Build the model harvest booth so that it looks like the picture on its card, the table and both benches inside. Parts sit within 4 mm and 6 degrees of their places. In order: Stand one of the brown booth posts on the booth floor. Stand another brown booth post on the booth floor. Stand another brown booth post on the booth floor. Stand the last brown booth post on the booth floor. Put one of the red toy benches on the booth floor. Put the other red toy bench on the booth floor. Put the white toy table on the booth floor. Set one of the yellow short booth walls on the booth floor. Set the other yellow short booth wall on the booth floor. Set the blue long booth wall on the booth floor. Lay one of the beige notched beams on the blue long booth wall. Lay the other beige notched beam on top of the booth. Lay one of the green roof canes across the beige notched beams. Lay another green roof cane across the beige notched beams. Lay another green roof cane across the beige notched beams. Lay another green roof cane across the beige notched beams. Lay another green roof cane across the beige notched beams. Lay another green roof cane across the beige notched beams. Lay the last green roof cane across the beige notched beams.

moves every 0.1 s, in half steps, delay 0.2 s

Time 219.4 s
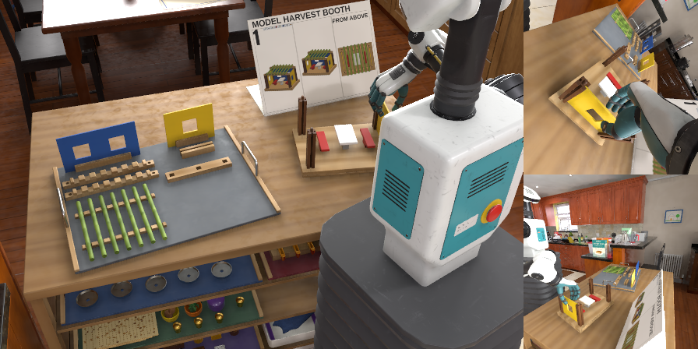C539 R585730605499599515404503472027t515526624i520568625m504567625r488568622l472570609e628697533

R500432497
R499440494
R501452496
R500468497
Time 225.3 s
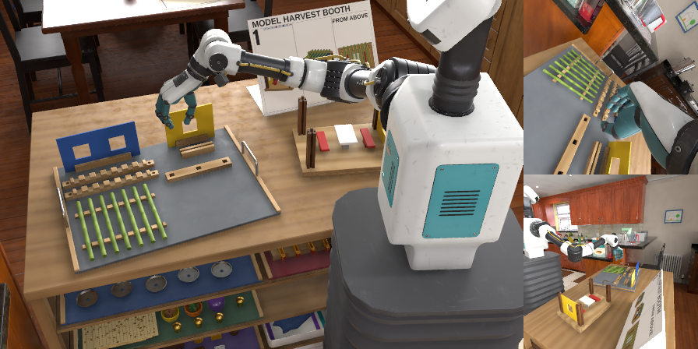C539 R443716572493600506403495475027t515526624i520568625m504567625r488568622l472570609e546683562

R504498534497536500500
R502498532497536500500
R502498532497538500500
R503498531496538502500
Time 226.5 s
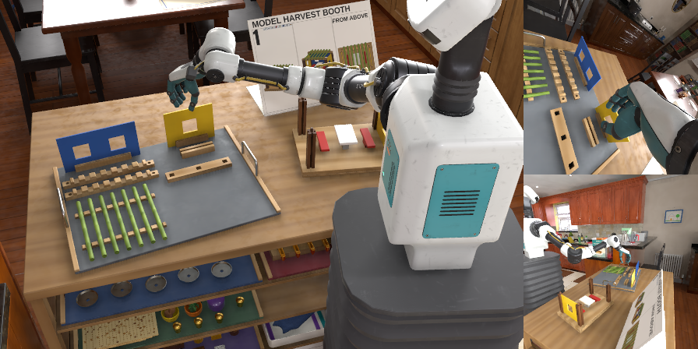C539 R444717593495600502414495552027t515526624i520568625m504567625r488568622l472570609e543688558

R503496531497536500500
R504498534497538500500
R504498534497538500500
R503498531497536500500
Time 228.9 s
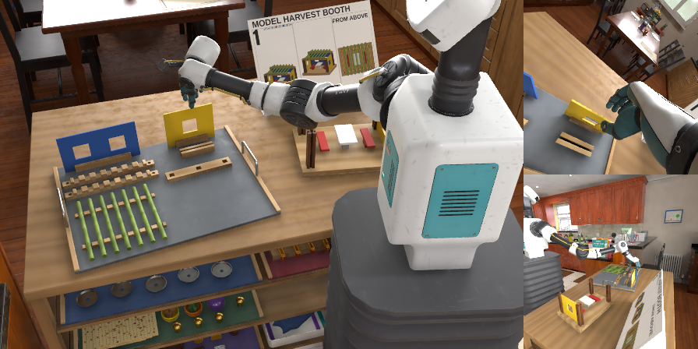C539 R444729616495600498463500593027t515526624i521568625m504567625r488568622l472570609e522689546

hold
R504496495
R504500495
R505502494500496500500
R506506492500494500500
R505506494502494501500
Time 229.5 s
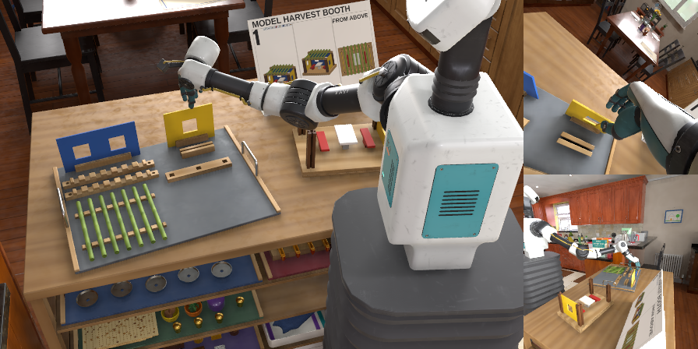C539 R444729616495600498462500593027t515526624i520568625m504567625r488568622l472570609e522690546

R504506495
R504506498500496500500
R502508497
R501508498500496500500
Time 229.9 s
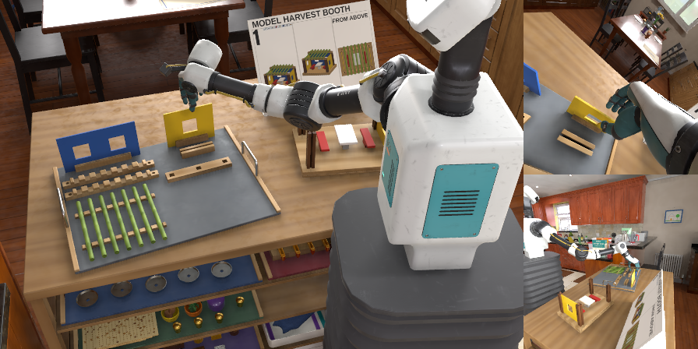C539 R444732615495600498459499591027t515526624i520568625m504567625r488568622l472570609e524691547

R501508496
R502506497502496501500
R502506497
R503506500500498500500
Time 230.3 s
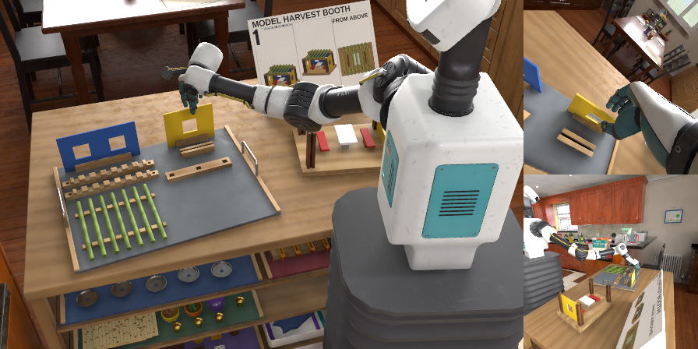C539 R444735615495600498456499590027t515526624i521568625m504567625r488568622l472570609e524692546

R502508497500496500500
R502508497
R502506497500496500500
R502506497
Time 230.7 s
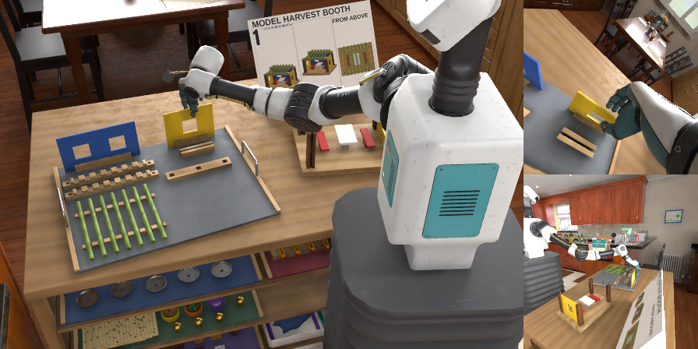C539 R444737615495600498454499589027t515526624i521568625m504567625r488568622l472570609e524692546

R504504498500498500500
R504502498
hold
hold
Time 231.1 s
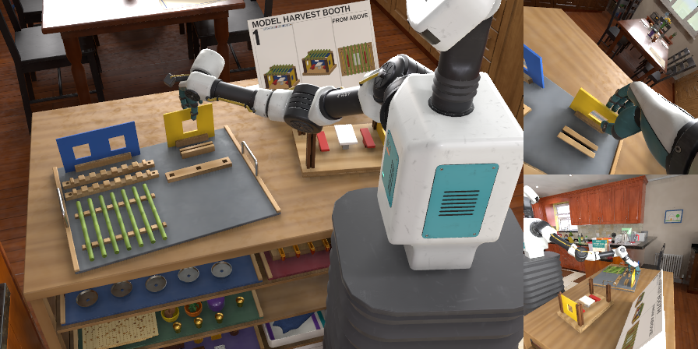C539 R444739615496600498452500588027t515526624i520568625m504567625r488568622l472570609e524692546

hold
Rt500506500i501495500m500496500r500494500l500495500
hold
Rt500506500i500495500m500496500r500494500l500495500
Rt500504500i500495500m500495500r500494500l500495500
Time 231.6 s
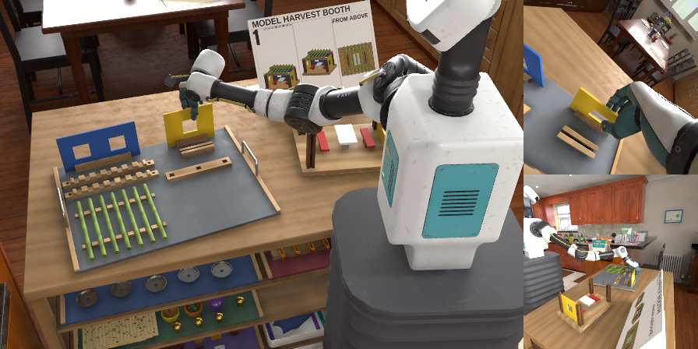C539 R444739615495600498453500588018t515531624i521563625m504564625r488563622l472566609e524692546

Rt500504500i500495500r500494500l500495500
Rt500504500i500495500m500495500r500494500l500495500
Rt500504500i500495500m500495500r500494500l501495500
Rt500504500i500495500m500495500r500494500l501495500
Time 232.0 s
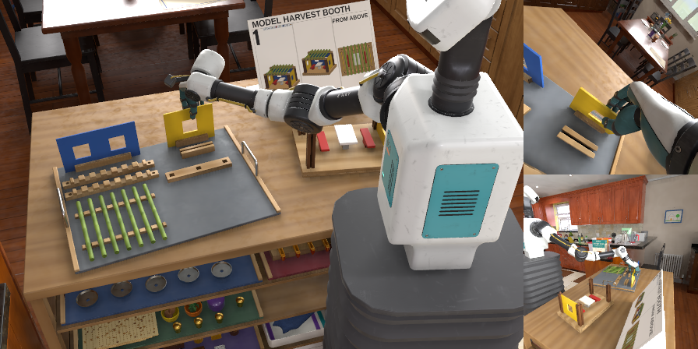C539 R444739615495600498453500588008t516535624i521558625m504559625r488556622l472560609e524692546

Rt499505500i500494500m500495500l500495500
Rt499501500i500497500m500495500l500496500
Rt500505499i499497499m500499500r500497499l500495500
Rt502518493i499491496m501498498
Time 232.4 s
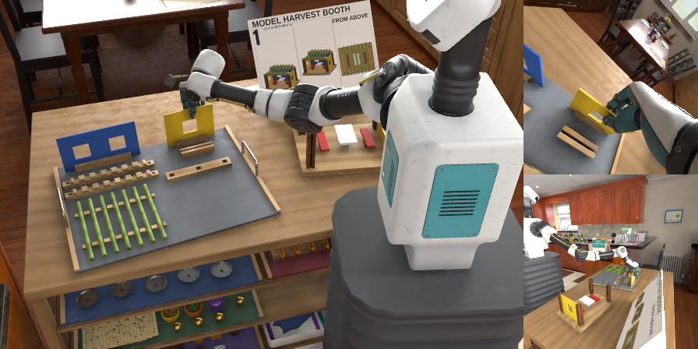C539 R444739615495600498453500588002t515537625i521554626m504553625r488551622l472554609e524692546

Rt504531485i499485492m501495496
Rt504534482i499481491m501493496r501495498
Rt504532483r501494497
Ri498480491m500492496
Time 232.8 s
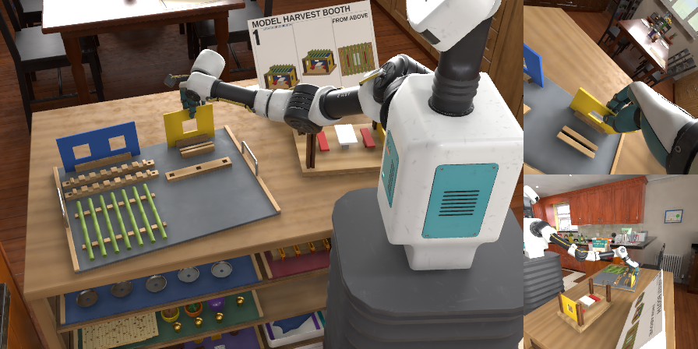C539 R444739615496600498452500588000t516540624i521554625m505553624r487551622l473551609e524692546

Ri501479491r501493497
hold
hold
R504494495
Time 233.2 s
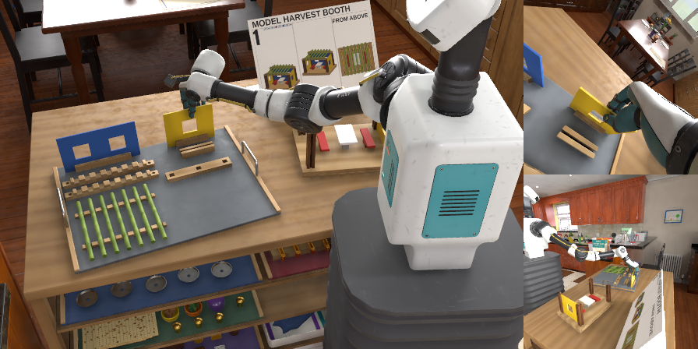C539 R444739615495600498452500588000t517540624i521554626m504553624r487550622l473551609e524692546

R504492495
R502488497500498500500
R502484497
R504480495t502532483i498480490
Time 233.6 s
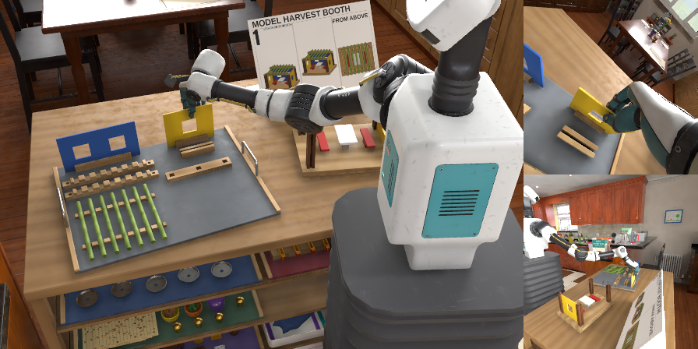C539 R444738615495600498452499588000t517540624i522554626m504553624r487550622l473551609e524692546

R504478495500498500500
R504474495
R505472494500496500500
R507464488499494502500
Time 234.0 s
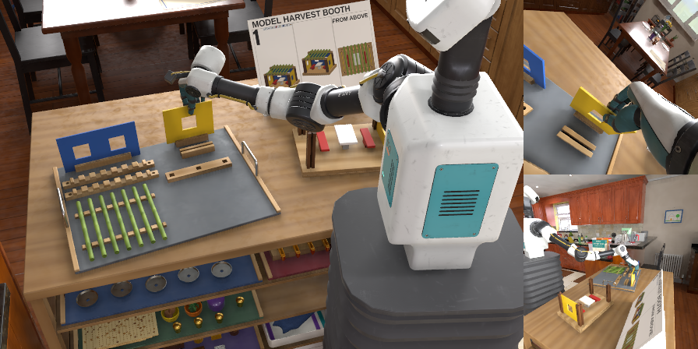C539 R444734615495600498450499587000t516540624i520554626m504552624r487550622l473551609e526692547

R511458480499492502500
R515448471500490500500t501531484i500478489m500494497
R518442465500488500500
R518442461500484500500
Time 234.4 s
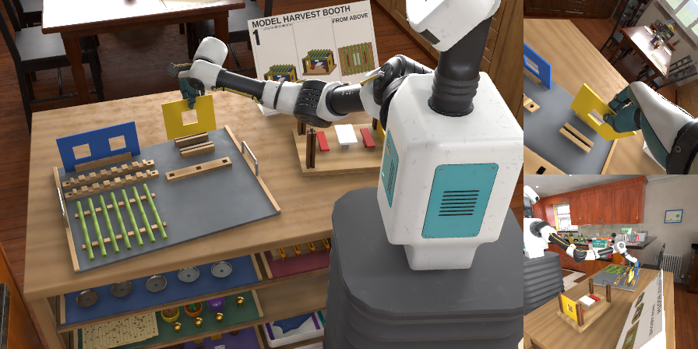C539 R446727611495600498445499584000t517541624i520555626m504552624r487548621l473551609e532691552

R515444458498480499500
R511452458498476499500
R507460457500474500500t500530484
R504470457500470500500
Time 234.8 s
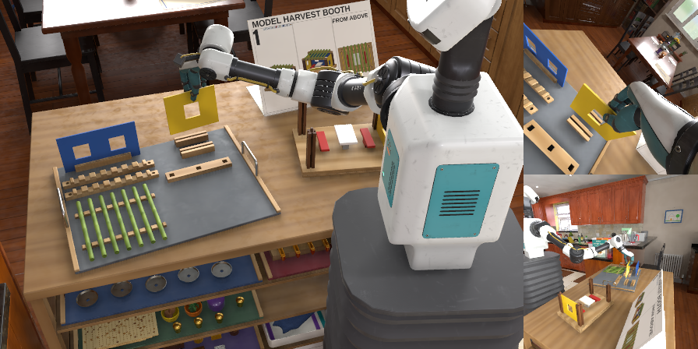C539 R448716603496600497434499575000t517541624i520555626m503552624r487548621l473551609e542687559

R501478457498468499500
R498482460497466500500
R497484462499466502500
R497486462500468500500t499530484i499477489m501495498
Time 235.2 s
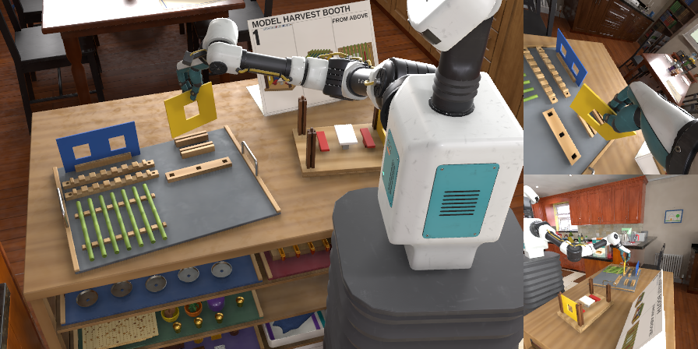C539 R449712594497600496419500558000t517541624i520555626m503552624r487548621l473551609e548681564

R497486462500468500500
R496484461500466500500
R498482460500466500500
R497484462499468502500t498530484i498478490
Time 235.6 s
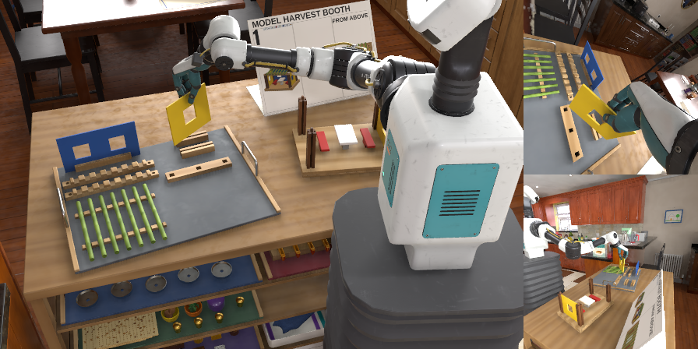C539 R448709586498600496407499536000t517541624i522555626m504552625r487549622l473551609e551676567

R497484462500468500500
R496484461498466499500
R497486459498466499500i500477488m501494497
R498486460500468500500
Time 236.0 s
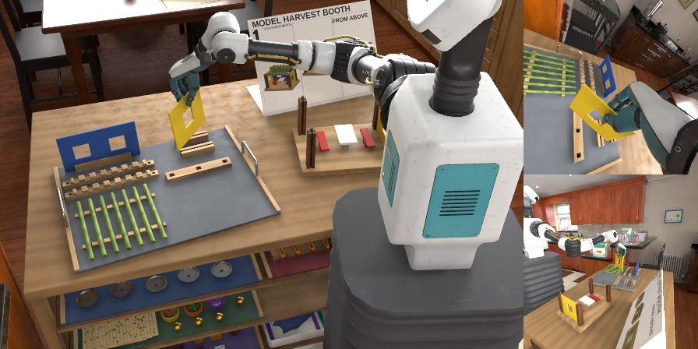C539 R447706577499600495400500509000t516541624i519555626m504552625r487548621l473551609e550674567

R498486460500468500500
R497484459500466500500
R496486461499466502500
R497486459499468502500
